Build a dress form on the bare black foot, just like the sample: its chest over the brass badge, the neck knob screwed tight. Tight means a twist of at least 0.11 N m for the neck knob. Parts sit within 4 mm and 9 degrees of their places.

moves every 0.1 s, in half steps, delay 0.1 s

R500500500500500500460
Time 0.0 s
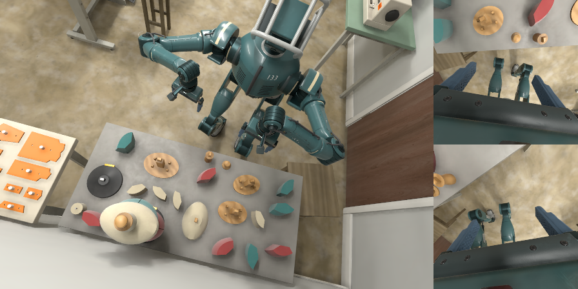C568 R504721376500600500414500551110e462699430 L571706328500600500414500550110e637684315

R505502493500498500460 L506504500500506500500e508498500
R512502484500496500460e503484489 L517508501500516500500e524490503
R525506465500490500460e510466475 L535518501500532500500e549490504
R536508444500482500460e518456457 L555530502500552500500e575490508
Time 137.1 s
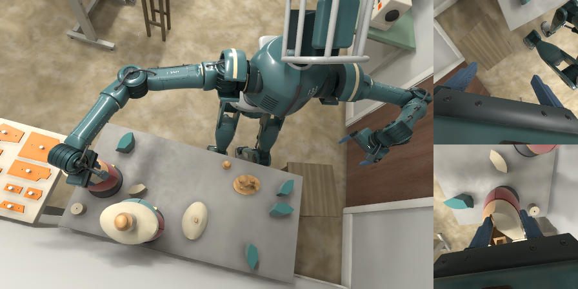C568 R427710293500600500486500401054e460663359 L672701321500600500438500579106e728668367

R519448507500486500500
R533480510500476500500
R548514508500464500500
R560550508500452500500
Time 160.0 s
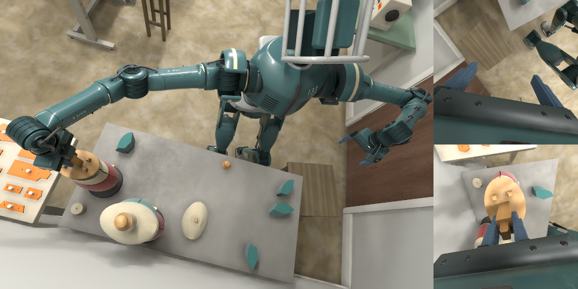C568 R416688299500600500514500599023e462656354 L672701321500600500438500579106e728668367

R500508500
R500510500
R500510500
R501510501
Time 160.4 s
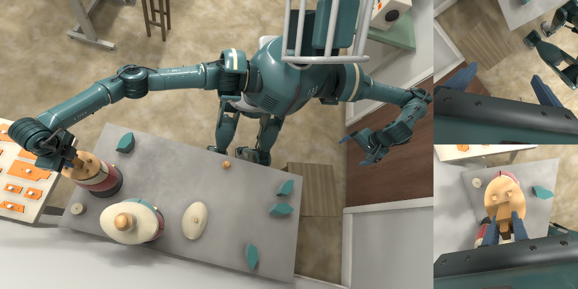C568 R416690299500600500514500599023e462657355 L672701321500600500439500579106e728668367

R501510501
R500510500
R499510499
R500510500
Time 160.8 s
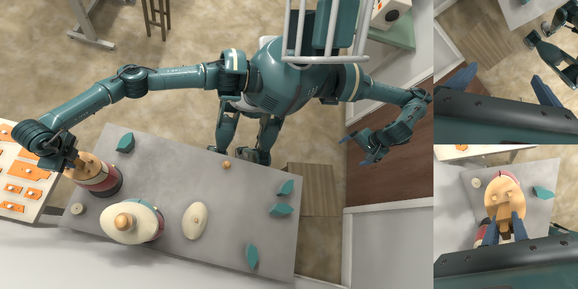C568 R416692299500600500514500599023e462658356 L672701321500600500438500579106e728668367

R500508500
R500504500
R500502500500500500514
hold
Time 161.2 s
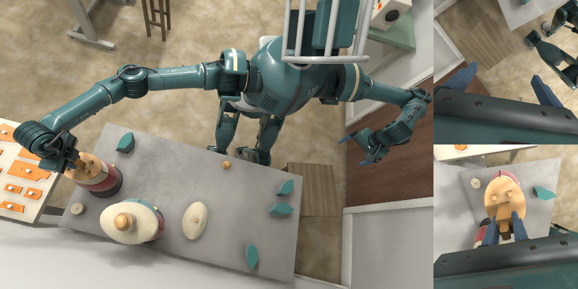C568 R416694299500600500514500599023e461658356 L672701321500600500438500579106e728668367

hold
hold
hold
hold
R500484500
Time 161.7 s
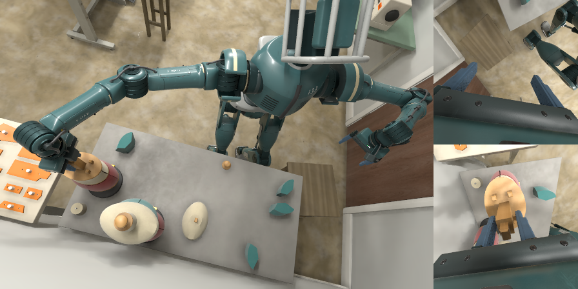C568 R416694299500600500514500599037e461658356 L672701321500600500438500579106e728668367

R500466500
R501442501
R501426501
R509430498
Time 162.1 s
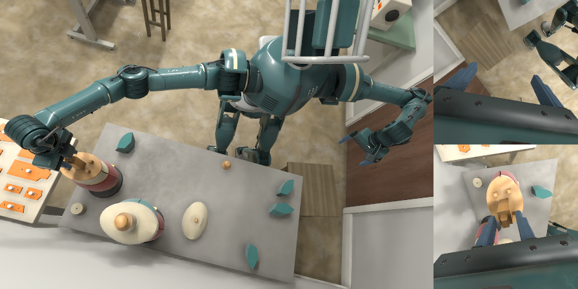C568 R416684299500600500514500599037e462655354 L672701321500600500438501579106e728668367

R522450494500502500540
R544478493500504500540e492500521
R569502490500506500540e485516546
R596524487500506500540e481530551
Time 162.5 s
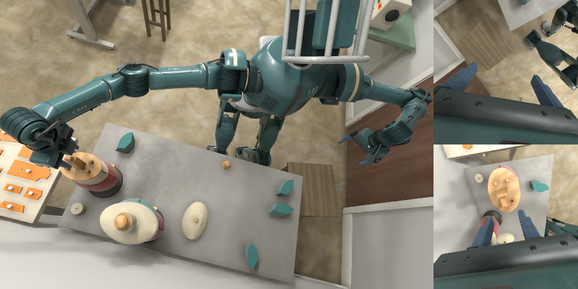C568 R425676297500600500516500599057e462652356 L672701321500600500439500579106e728668367

R611538484501508499536e486534542
R614544484501508499500
R614542484500508497500
R617540484500508497500
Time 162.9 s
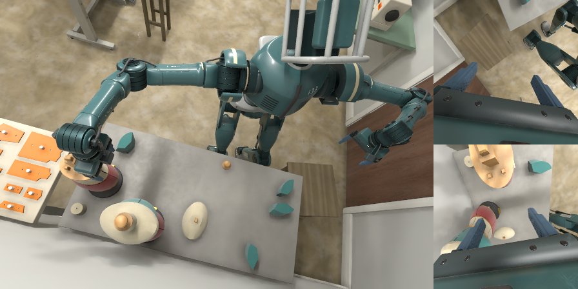C568 R449684294499600500522500598093e460659363 L672701321500600500438500579106e728668367

R619540483500510497500
R619538483500510497500
R621538483500508497500
R620536481499508499500
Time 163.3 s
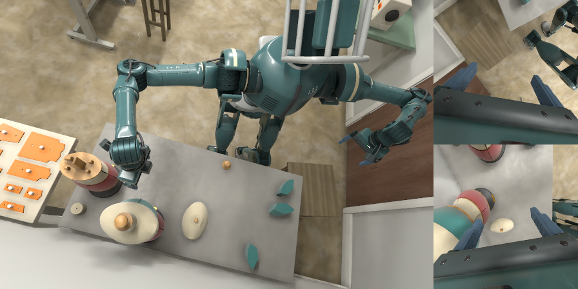C568 R475692291499600500528500596093e460659361 L672701321500600500438501579106e728668367

R622538480499508499500e509480465
R622540477500508497500e514472453
R616538477500508497500e519472446
R616540480500508497500
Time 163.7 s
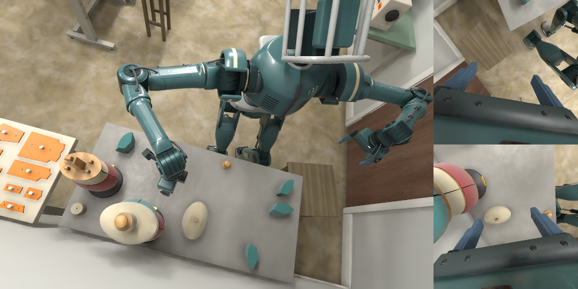C568 R497699287499600500533500594093e462656354 L672701321500600500439500579106e728667367

R616540480499508499500
R617540481499508499500
R619540483500508497500
R619542480500508497500e559480416
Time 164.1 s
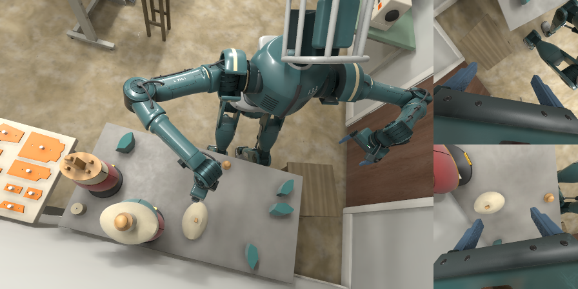C568 R522708283499600500539501592093e469651339 L672701321500600500438501579106e728668367

R617540478500508497500e569482415
R617538478500510500500
R617536478499510499500
R619538480499508499500
